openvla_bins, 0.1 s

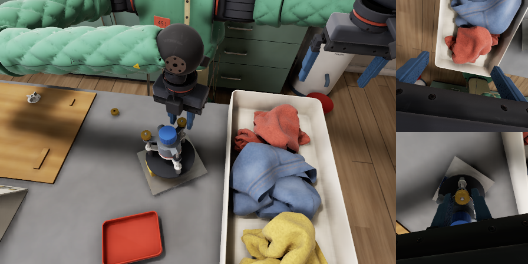R -41 -27 611, -4 57 82, 94 30 -17, 33. L 276 -112 502, -3 57 82, -99 -11 4, 110. Base. Camera 1470, 3 -57 -82

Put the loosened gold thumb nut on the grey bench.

128 128 128 127 150 161 77 128 128 128 128 128 128 255 128 128 128
